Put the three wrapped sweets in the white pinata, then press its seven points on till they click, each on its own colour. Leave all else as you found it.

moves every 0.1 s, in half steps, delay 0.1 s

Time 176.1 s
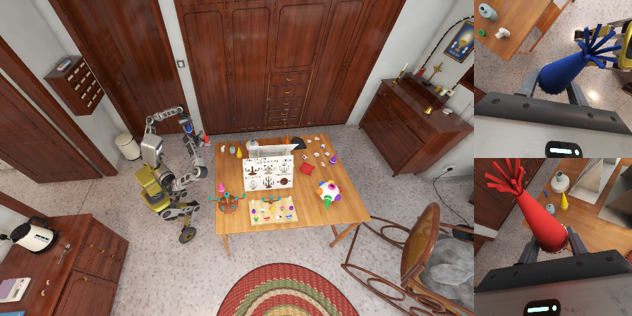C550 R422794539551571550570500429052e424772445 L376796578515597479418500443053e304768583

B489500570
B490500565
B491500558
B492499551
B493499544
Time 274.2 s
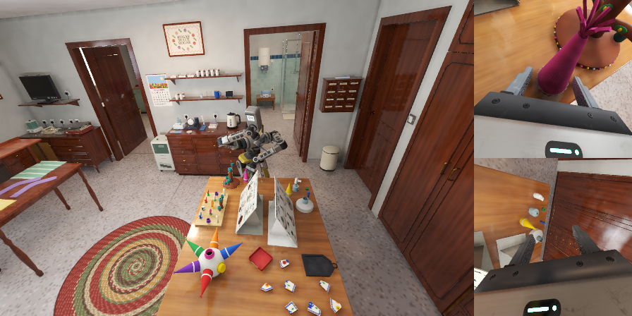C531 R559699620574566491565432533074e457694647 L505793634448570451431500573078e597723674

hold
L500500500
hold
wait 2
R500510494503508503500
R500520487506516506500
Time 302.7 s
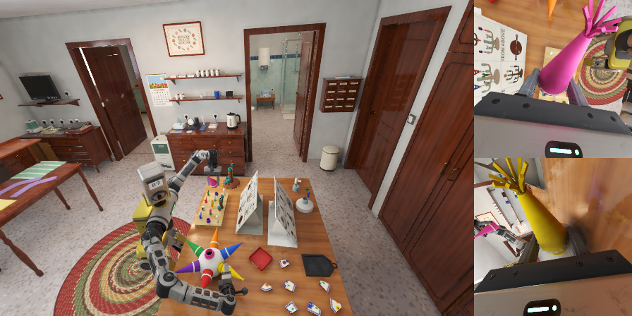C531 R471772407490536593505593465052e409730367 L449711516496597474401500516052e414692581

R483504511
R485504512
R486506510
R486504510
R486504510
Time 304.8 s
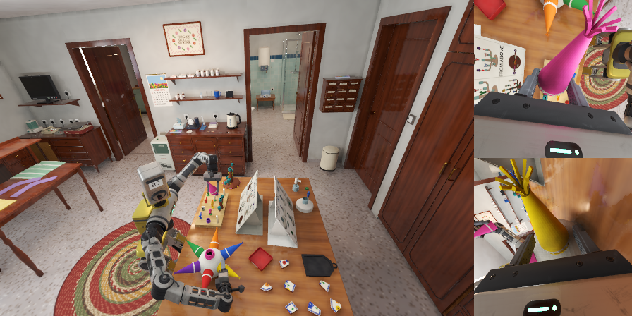C531 R467773409489536593505593465074e406729365 L449716501494594468402500518052e419693576

R507480460500502500500 L498534396484504503500e529506453
R504468451498504499500 L498534396482502502500e532512452
R492454449498506499500 L498534396482502502500e533518448
R478442454496508499500 L498534396482504502500e532520443
R457432464496510499500 L498532396482504502500e529520440
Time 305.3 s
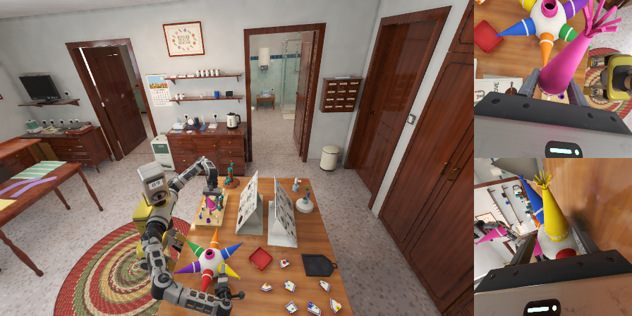C531 R468766399492536593504593464074e404727364 L449726474490589455402500521052e428696563

R443424476497510497500 L498532396482504502500e526522437
R431426491 L498532396482504504500
R425434502502498501500 L500532396482504504500
R427446509503492503500 L500532396482504502500
R434460513503488503500 L500532396484502503500
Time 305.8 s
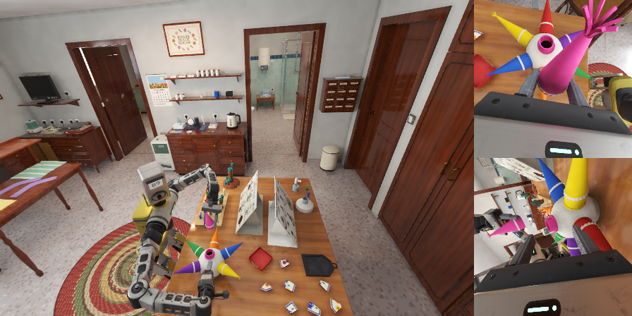C531 R452747393498538592503592462074e383727356 L448735446484580442403499525052e435703545

R450474515504488501500 L500532403484502503500
R466486512504490501500 L500534413484502503500
R482494509 L500534432489502502500
L499532453493502502500
L500526475496500501500
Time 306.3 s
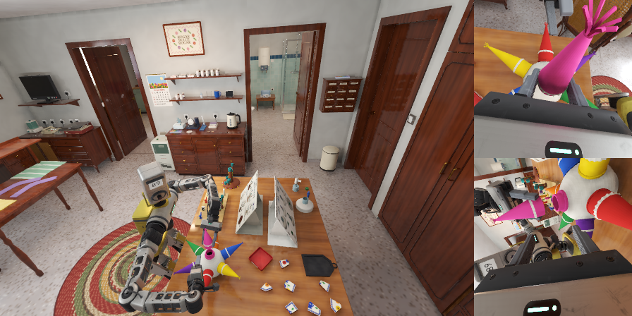C531 R440741397490536593505593464074e375731355 L447744420480571432404500528052e437714525

L501520490
L501510496498500499500
hold
hold
hold
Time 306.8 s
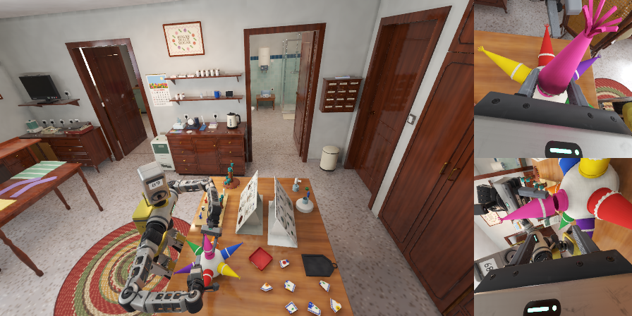C531 R440741397490536593505593464074e375731355 L447748418480569431404500529052e438716525

L502504501
L502510501
L502516501501500503500
L500518500
L498520499
L500520500
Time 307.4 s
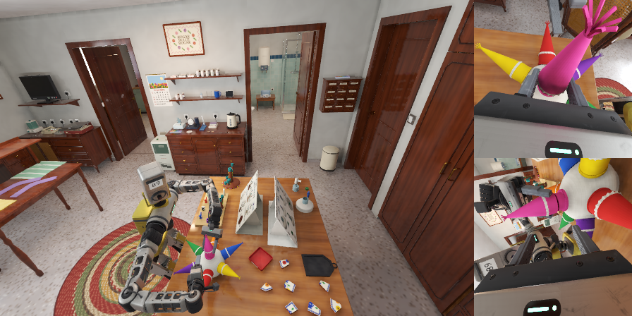C531 R440741397490536593505593464074e375731355 L447751418479570431404499529052e438718524

L502520501
L500520500
L500518500
L500514500
hold
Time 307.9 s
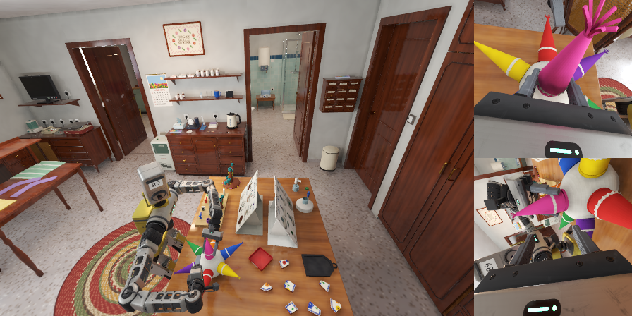C531 R440741397490536593505593464074e375731355 L447756418479570431404499529052e438721525

hold
L500506500
L500504500
hold
hold
L500504500500500500514
L500504500500500500512
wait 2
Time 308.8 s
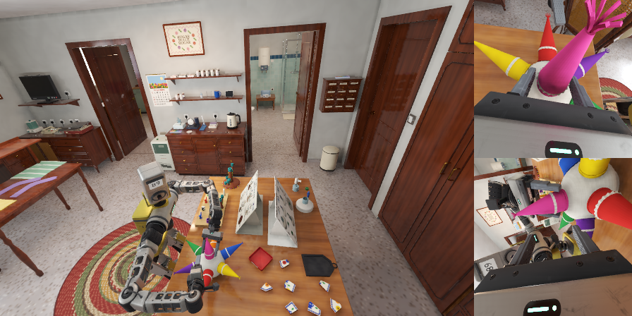C531 R440741397490536593505593464074e375731355 L447756418479569431404499529064e439721525

L500500500500500500510
hold
L500498500
hold
L502494505
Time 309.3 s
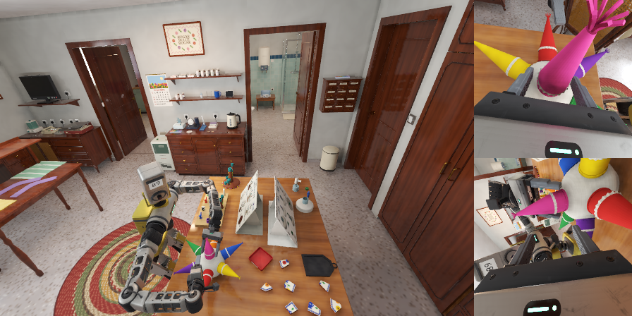C531 R440741397490536593505593464074e375731355 L447756418479569431404499529074e438721525

L504486512
L506470519e499474515
L506454525e498470523
L504436531
L500422532
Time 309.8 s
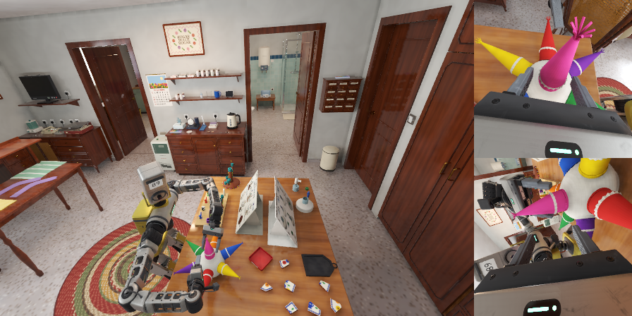C531 R440741397490536593505593464074e375731355 L448749422479569431404499528074e438715530

L495410528
L486404521
L478402520
L473408522
L470424526
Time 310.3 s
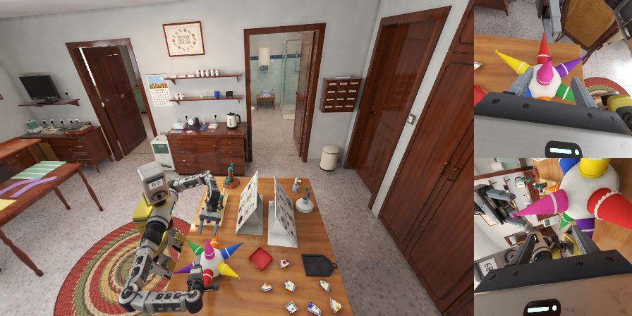C531 R440741397490536593505593464074e375731355 L446726429479569431404499528074e436705533

L468444525
L472464520
L480484516
L488498511
hold
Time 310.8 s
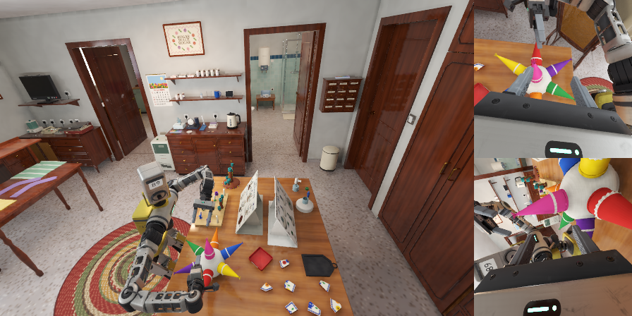C531 R440741397490536593505593464074e375731355 L438713435479569431404499528074e433698539

hold
L500500500
hold
hold
hold
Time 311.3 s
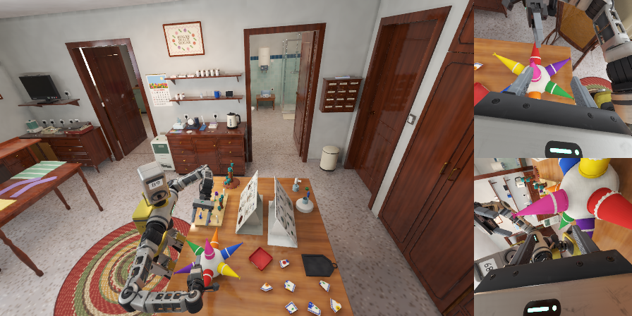C531 R440741397490536593505593464074e375731355 L438713435479569431404499529074e433698539

hold
hold
hold
hold
hold
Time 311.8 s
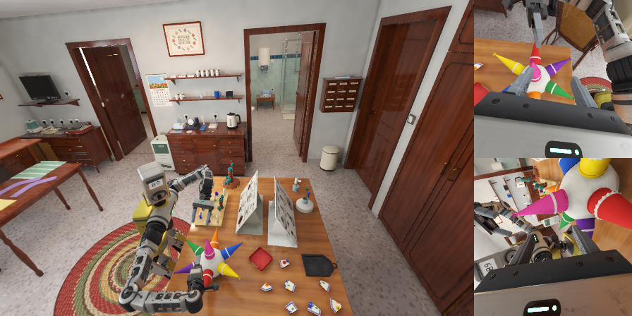C531 R440741397490536593505593464074e375731355 L438713435479569431404499529074e433698539

done
